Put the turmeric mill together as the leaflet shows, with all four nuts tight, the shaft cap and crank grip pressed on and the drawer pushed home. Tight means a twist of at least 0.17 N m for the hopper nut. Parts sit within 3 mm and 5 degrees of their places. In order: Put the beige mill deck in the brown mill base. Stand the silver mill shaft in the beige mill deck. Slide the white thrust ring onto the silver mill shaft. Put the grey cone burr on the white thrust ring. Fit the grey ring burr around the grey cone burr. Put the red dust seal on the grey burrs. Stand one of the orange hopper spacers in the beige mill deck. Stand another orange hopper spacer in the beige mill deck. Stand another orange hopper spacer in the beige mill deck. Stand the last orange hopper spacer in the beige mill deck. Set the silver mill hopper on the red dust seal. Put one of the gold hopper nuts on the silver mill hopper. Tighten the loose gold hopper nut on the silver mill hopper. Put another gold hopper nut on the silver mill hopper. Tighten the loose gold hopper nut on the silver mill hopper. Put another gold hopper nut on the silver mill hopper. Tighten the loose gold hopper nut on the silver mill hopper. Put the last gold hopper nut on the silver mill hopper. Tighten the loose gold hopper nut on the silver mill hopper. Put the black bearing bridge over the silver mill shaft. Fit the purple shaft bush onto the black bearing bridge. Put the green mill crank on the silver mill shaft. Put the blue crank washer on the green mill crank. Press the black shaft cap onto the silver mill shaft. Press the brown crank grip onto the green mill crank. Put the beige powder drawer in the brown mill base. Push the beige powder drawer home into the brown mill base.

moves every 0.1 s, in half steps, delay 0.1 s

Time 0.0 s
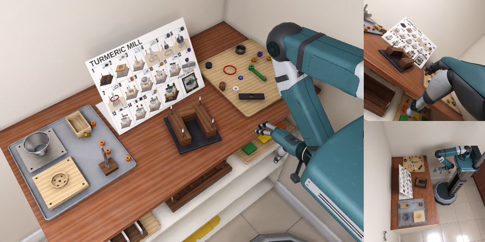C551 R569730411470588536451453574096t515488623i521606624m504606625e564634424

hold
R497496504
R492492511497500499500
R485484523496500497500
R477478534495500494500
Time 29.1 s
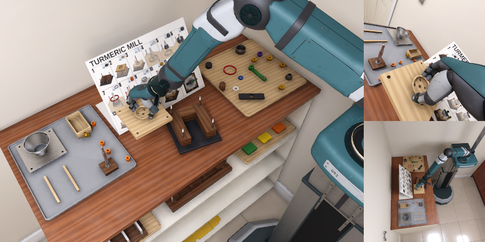C551 R465711431500600500414500551049t516516624i521580625m504580625e536587393

R508498503
R510500502500502500500
R518500505
R528500511500504500500
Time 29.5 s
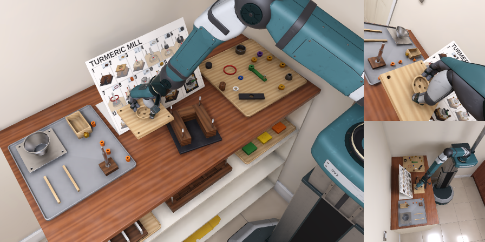C551 R467711431500600500415500552049t516516624i521580625m504580625e536586394

R538500514500506500500
R544500516500508500500
R549502518500508500500
R556504519500508500500
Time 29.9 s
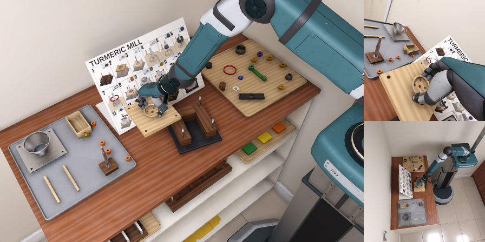C551 R475712435500600500417500556049t516516624i521580625m504580625e539583396

R557504521500508500500
R558502523500510500500
R560504522500510500500
R559504520500510500500
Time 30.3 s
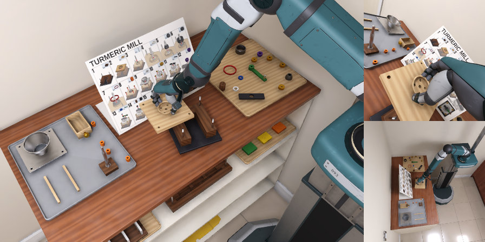C551 R487713439500600500421500562049t516516624i521580625m504580625e544581400

R557504521499510498500
R558506523499510498500
R553510521502508499500
R545516518502508499500
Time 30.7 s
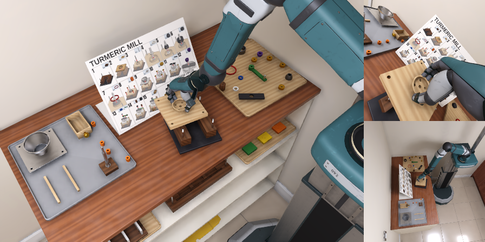C551 R499714443500600500426500567049t516516624i521580625m504580625e548580404

R534524514500506500500
R521528512500506500500
R513526509
R510520506
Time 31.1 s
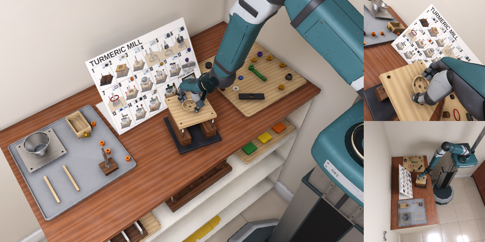C551 R505720446500600500429500570049t516516624i521580625m504580625e548584408

R508514503
R505508502500502500500
hold
hold
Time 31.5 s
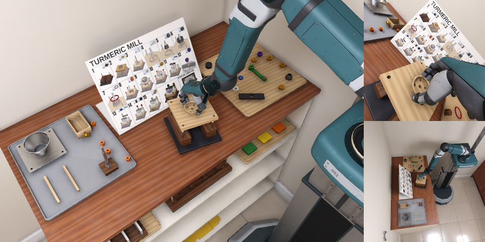C551 R506722446500600500430500571049t516516624i521580625m504580625e548586409

hold
R500500500
R498502501i499480496m501491498
R496502502
R496502502
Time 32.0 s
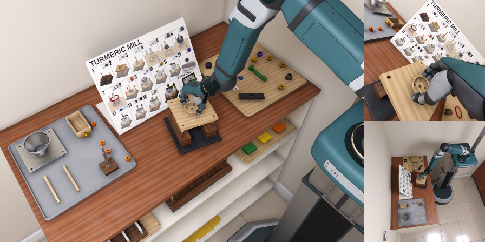C551 R506723447500600500430500571049t516516624i521579625m504580625e548587409

hold
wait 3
R502500499
R502500499502498499500
R502502499
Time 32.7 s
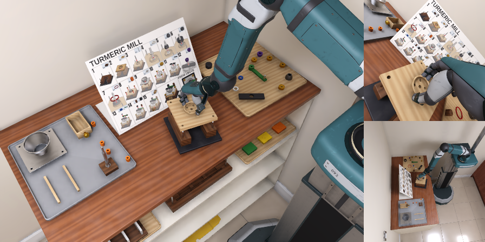C551 R506723447500600500430500571049t516516624i521579625m504580625e548587409

R500502500500500500500
R500502500
R500502500
R499502498
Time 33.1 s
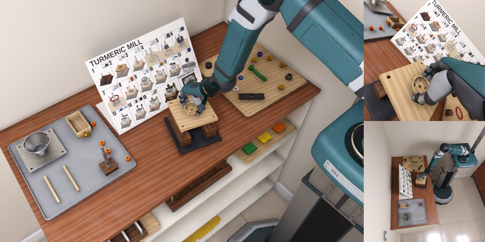C551 R506724447500600501429500571049t516516624i521579625m504580625e548588409

R499502498
R502502499
R502502499
R500502500
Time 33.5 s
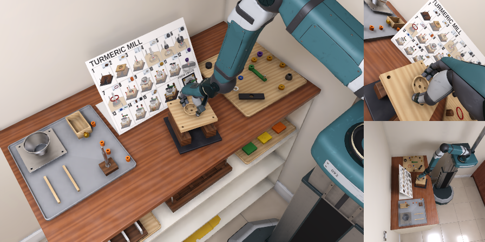C551 R506725447500600501429500571049t516516624i521579625m504580625e548588409

R500502500
R500504500
R500506500
R502506499
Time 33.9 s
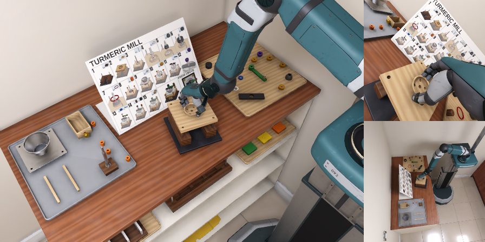C551 R506726447500600501429500571049t516516624i521579625m504580625e547589410

R502506499
R500506500
hold
R500500500
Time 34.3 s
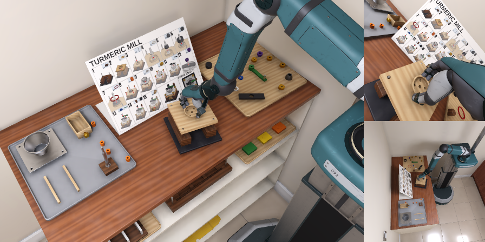C551 R506727447500600501429500571049t516516624i521579625m504580625e547591410

hold
hold
R500500500
R500506500
R500510500
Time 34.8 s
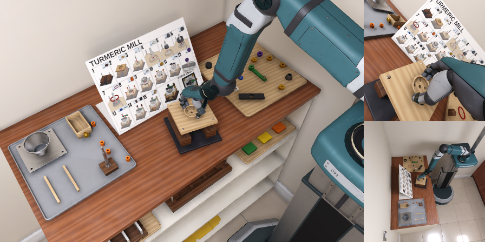C551 R506728447500600501429500571049t516516624i521579625m504580625e547591410

R500512500
R500510500
R500510500
R500510500
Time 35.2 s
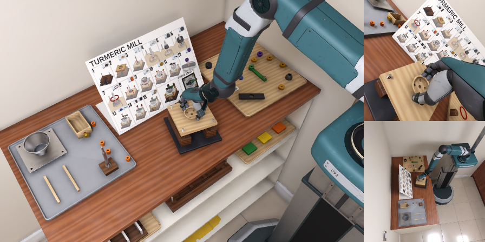C551 R506731447500600501429500571049t516516624i521579625m504580625e546594411

R500510500
R500510500
R500510500
R502510499
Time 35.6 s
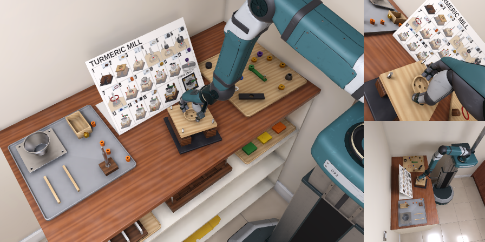C551 R506733447500600501429500571049t516515624i521579625m504580625e546596411

R502510499
R500508500
R500506500
R500504500
